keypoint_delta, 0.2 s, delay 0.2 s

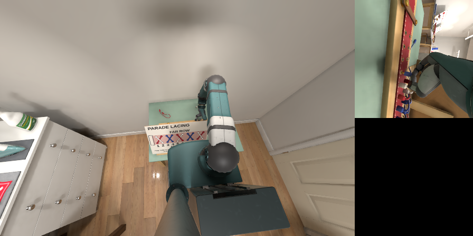R 166 916 410, -56 69 -46, 63 -1 -78, 0, tips 18 39 105, 19 51 107, 7 45 63. Base. Head -6 63. Camera 965, 0 89 45, 100 0 0

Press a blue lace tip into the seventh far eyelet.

R501502501499500501499500501t500505497i502493496 B500500500
